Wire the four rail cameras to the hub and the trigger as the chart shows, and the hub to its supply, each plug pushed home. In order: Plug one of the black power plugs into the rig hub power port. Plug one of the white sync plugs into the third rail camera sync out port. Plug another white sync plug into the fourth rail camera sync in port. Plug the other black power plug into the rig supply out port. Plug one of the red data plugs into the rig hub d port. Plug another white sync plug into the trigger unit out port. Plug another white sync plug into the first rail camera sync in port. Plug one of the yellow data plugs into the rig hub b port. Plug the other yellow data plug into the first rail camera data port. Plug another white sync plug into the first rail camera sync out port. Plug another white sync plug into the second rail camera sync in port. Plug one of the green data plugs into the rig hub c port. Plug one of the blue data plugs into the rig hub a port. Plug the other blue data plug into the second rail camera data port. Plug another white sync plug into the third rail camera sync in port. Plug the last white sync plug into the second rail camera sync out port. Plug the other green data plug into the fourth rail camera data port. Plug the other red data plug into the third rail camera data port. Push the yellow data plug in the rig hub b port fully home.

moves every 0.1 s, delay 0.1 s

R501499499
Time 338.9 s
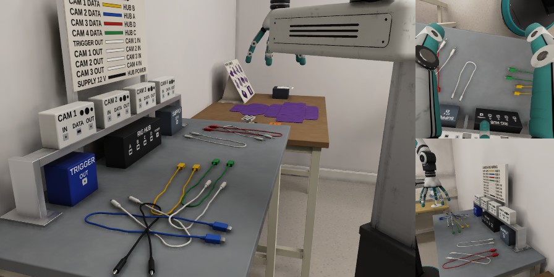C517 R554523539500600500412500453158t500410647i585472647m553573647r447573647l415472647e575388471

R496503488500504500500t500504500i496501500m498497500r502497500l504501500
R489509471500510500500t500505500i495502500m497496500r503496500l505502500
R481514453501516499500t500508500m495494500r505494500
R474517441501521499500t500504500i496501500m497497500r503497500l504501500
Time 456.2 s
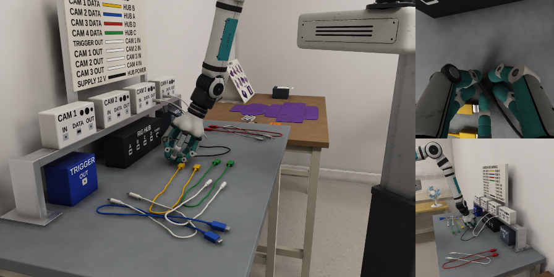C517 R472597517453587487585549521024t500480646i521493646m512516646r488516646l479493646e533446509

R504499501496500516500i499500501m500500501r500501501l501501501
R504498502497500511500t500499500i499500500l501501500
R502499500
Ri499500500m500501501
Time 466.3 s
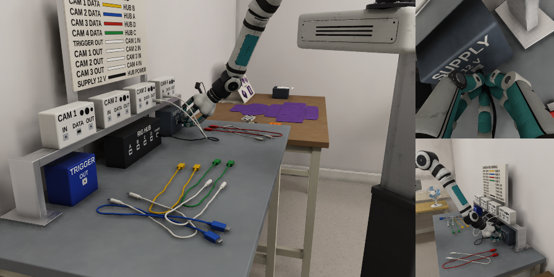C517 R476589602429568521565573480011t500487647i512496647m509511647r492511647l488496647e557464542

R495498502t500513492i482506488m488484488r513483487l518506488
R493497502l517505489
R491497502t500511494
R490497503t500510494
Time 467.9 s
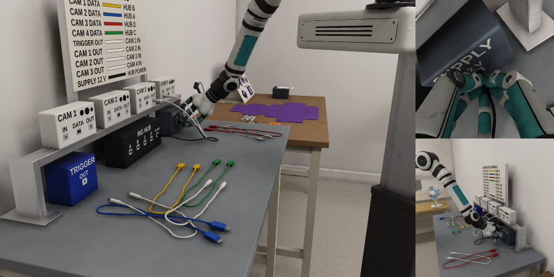C517 R475589602429568521565574480013t500485645i513496646m509512646r491511646l488496645e557464542

Rt500493501i508497501m505508501r495507501l492497501
R503498500t500491500i510497500m506509500r494508500l491497500
Rt500493500m504506500
hold
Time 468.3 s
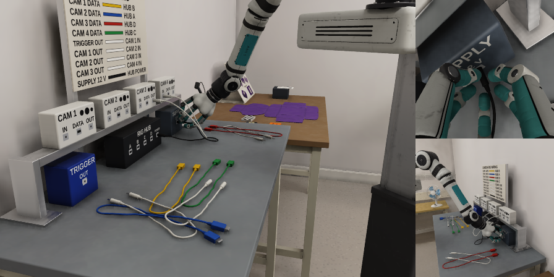C517 R476589602429568521565574480031t500477647i522493646m514519647r486518646l479493647e557463542

R501499499l498499500
R502497499
R505487498
R510475497t500498500i501499500m501502500r499502500l498499500
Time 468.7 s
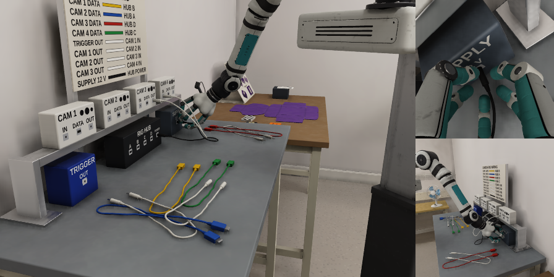C517 R476588601429568521565574480036t500474646i525492647m515521646r485520646l476492647e557463542

R516468498500500499500
R521468500499500497500i502499500
R526468502499500496500t500498500i502499500m502502500r499502500l497499500
R530467502499501495500
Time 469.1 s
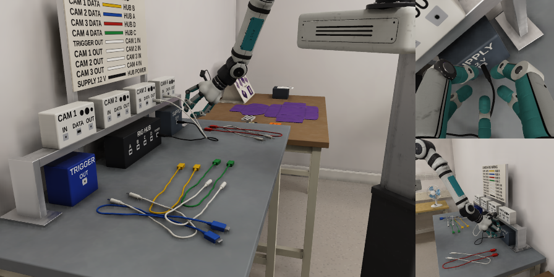C517 R483576601431570521567572479039t500472646i526491647m516522646r484522646l474491647e560449542

R533465502498501495500t500497500i503499500m502502500r498503500l497499500
R534464500498501495500
R536464501498501494500
R536463501498501494500
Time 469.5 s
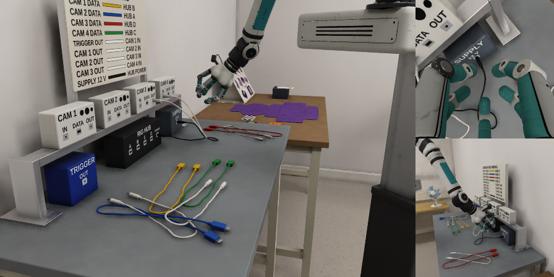C517 R497561602437575520571566477045t500469646i529490647m518524646r482525646l471490647e567432541

R535464502498501494500
R532468502498501495500
R524477501498501496500
R517485500498500497500
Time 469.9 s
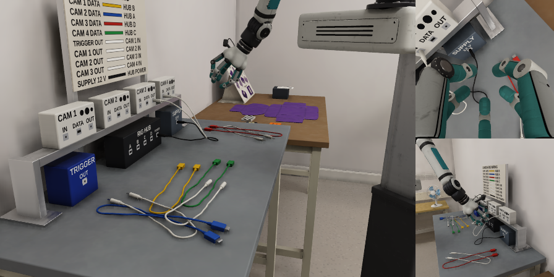C517 R511547603443580520575560474046t500469646i529490647m518525646r482525646l471490647e576417537

R511491500499500498500
R507494500
R504497499
hold
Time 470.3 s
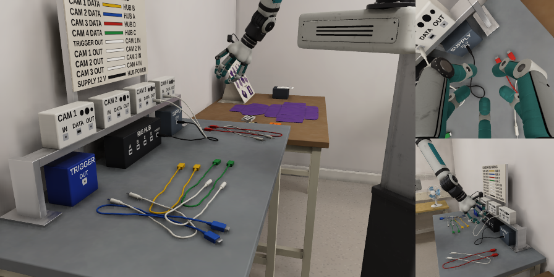C517 R515544603445581519577558473046t500469646i529490647m518525646r482525646l471490647e579413535

hold
hold
B498507500
R502499500 B496520500
B493533500
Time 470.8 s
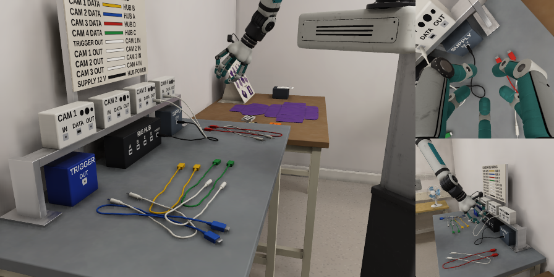C517 R514544602445581519577558473046t500469646i529490647m518525646r482525646l471490647e578413534

B491541500
B490545500
B490544500
B492537500
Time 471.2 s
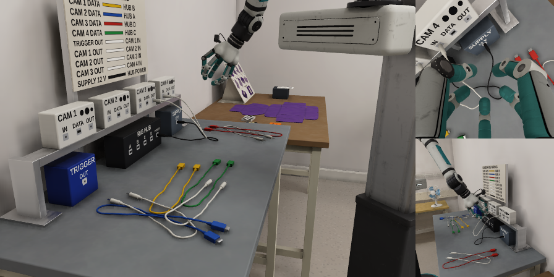C517 R500544590445581519577558473046t500469646i529490647m518525646r482525646l471490647e565413524

B494527500
B497514500
hold
hold
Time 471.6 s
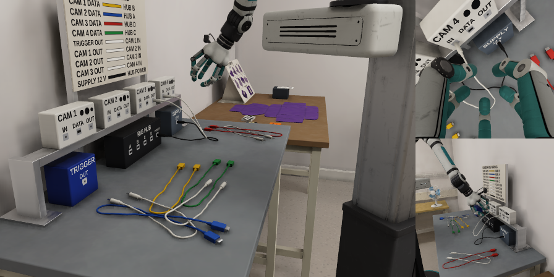C517 R492544583445581519577558473046t500469646i529490647m518525646r482525646l471490647e556413516

hold
hold
hold
hold
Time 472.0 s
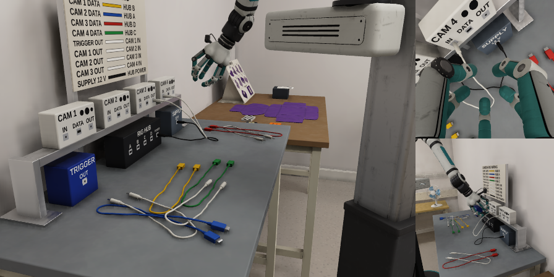C517 R493544584445581519577558473046t500469646i529490647m518525646r482525646l471490647e556413516

hold
hold
R507495515501500502500t500497500i503499500m502503500r499502500l497499500
R512494532501500503500t500498500i502500500m501502500l498500500
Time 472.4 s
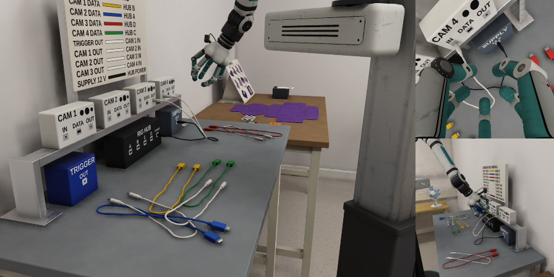C517 R493544584445581519577558473046t500469646i529490647m518525646r482525646l471490647e556413516

R516504545501500504500t500496500i504499500m502504500r498503500l496499500
R517519549501500505500t500499500i501500500m500501500r499501500l499500500
R515536542502500504500
R511547530502500503500t500502500i498501500m499499500r501499500l502501500
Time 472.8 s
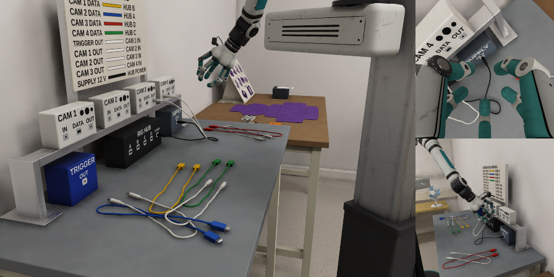C517 R499548604440577520573563474052t500466646i532489647m520528646r480528646l468489647e560422525

R505553516i497501499m499498499l502501499
R500554507t500503499i495501499m498496499r502497499l504501499
R497550502t500501499i498501499m499498499l502501499
R497544500t500499500i502500500m501501500r499500500l499500500
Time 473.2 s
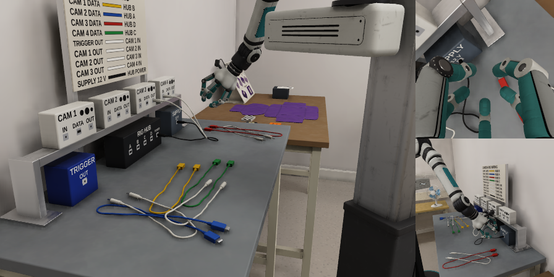C517 R500571611439576520572565475047t500468646i529490646m518525646r481526646l470490646e561444534

R497532499t500494501i507498501m504505501r496505501l494498501
R498522499m504505501
R500512499
R501507499
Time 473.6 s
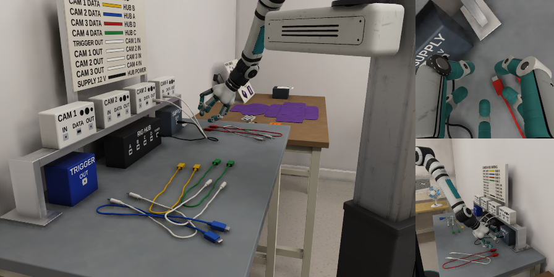C517 R499584611439576521572565475057t500463647i534489647m521529646r479529646l466489647e559457536

hold
hold
hold
R500510501500502500500t500503500i497501500m498498500r502498500l502501500
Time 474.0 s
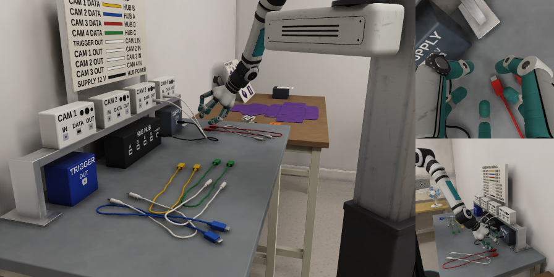C517 R499585611439576521572565475059t500463647i535489647m522530646r478530647l465489647e559459536

R499521503500504500500t500504499i495501499m497496499r503496499l505502499
R499524502500504500500t500501500i498500500m499499500r501499500l501500500
R499517501t500503500i498501500m498498500r502498500l502500500
R501511499t500501500m500499500r501499500l501500500
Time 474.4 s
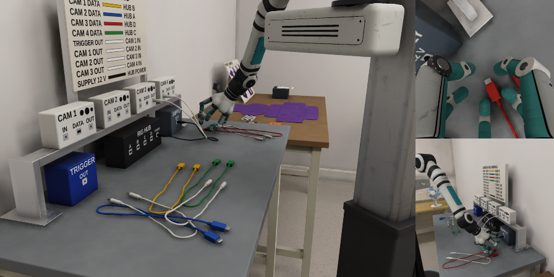C517 R498593612440576523571565472053t500465646i532489646m520528646r480528646l468490646e558466536

R502507498t500504499i494502498m496495498r504495498l507502498
R503507497t500506498i490503497m495494498r505494498l510503497
R503507498t500504499i493502498m496498499r504498499l507502498
R504506498t500504499i494502498m497499500r503499500l505502498
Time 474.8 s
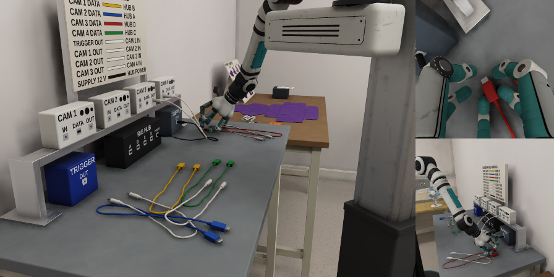C517 R498596612440576524571565472038t500471645i526492645m516519643r483519643l475492645e558470536

R504505497t500501500i499500500m499502501r501502501l501501500
R504506497t500502499i498501499m498502500r503502500l502501499
R504506498m498503501
R503507498t500503499i496501499m497502500r504502500l504501499
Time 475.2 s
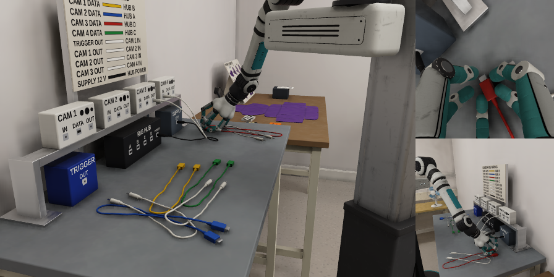C517 R499597612440576524571565472031t500473644i523493644m516515642r484515642l477493644e559470536

Rm497503501r504503501
R502505497500500501500t500502500
R501504497t500502500m497504502r504504502
R502501497i499500500r504504501l501500500
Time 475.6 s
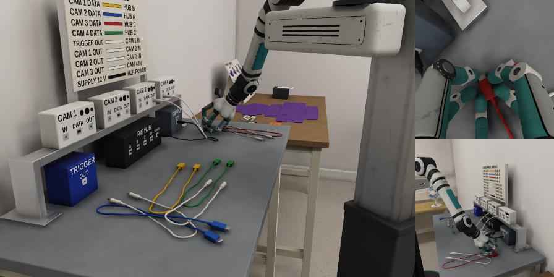C517 R500598611440576524571565472027t500476644i519494643m515512642r484512642l481494643e559471536

R502498497t500502500i498501500m496503501l502500500
R502496498r504503500l502501500
R501493499
R501490499t500501500
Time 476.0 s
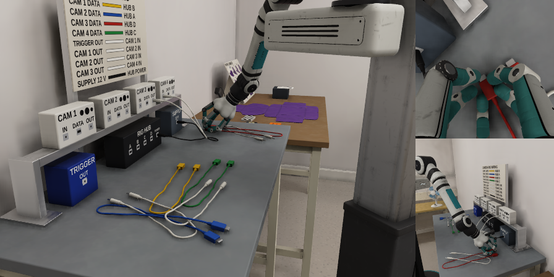C517 R500597611440576524571565472028t500478644i518494643m515515644r485515643l482494643e559469536

R501489499m496500499
R502490499
R501490500
R501493500
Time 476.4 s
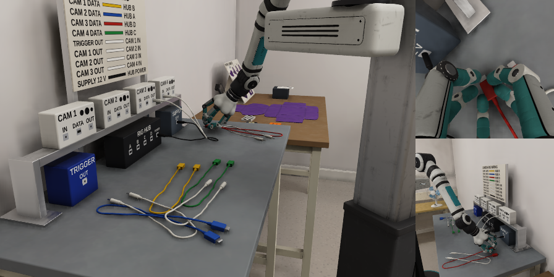C517 R500593611439576524570565472028t500478644i517495643m515515644r485516643l483495643e559466536

R500496499
hold
hold
hold
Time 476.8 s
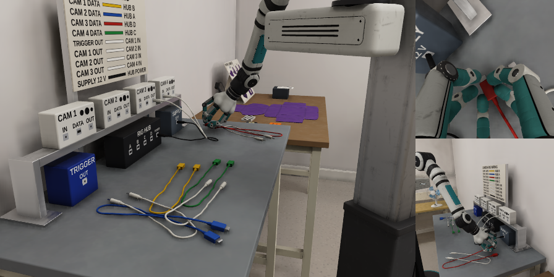C517 R500592611439576524570565472028t500478644i517495643m515515644r485516643l483495643e559464536

hold
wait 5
R513486494t500503499i495501498m493496497r507495497l505501498
R525473487501499501500t500509495i488504493m489490492r511489492l512504493
R530467476501499502500m488489492r512489492
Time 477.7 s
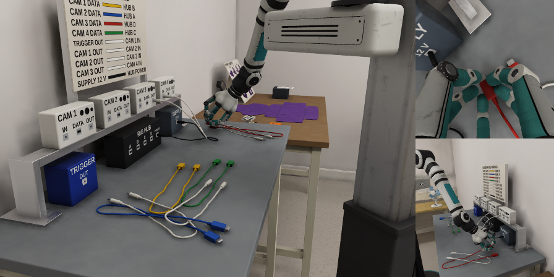C517 R503588610439576524570565472025t500480643i515495642m515514643r485514643l485495642e560461536

R528471465500499502500t500508497i490503495m487490493r513490493l510503495
R526478456500498502500t500504499r512493494l508503496
R525485448500498503500
R523490442500498503500t500502499
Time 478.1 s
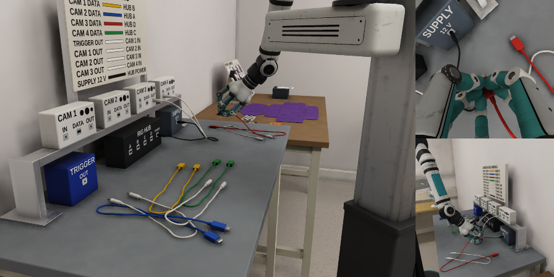C517 R515577594437574524569568474016t500487640i510496640m514509642r486509642l489496640e566442535

R518492438501498502500
R507494438501498502500i496502497
R495496439500498503500m487494492
R484499441500498503500
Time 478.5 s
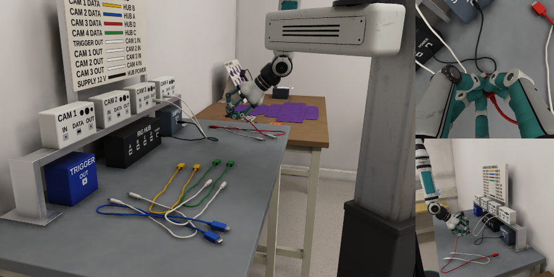C517 R520574569433571524567571477015t500487640i508497639m515509643r486509642l490496640e568431532

R477502442500498502500
R472504445500498502500
R469506449501498503500m487494493
R462508457501498503500
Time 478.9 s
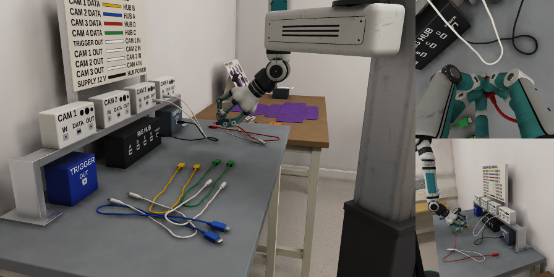C517 R509575545431568522565573479015t500488640i508497639m515509642r486509642l490497640e557430527

R456509468501499504500
R450509487501499504500
R448509503501499504500l506502496
R448510513501499504500
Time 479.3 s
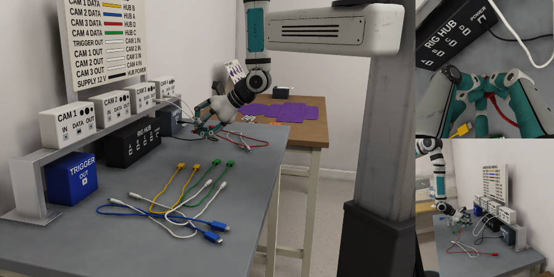C517 R488579535427565522562576481015t500488640i508498639m515509642r486509642l492497639e538436519

R450512516501500504500
R456512514
R463511511
R474508508500500501500
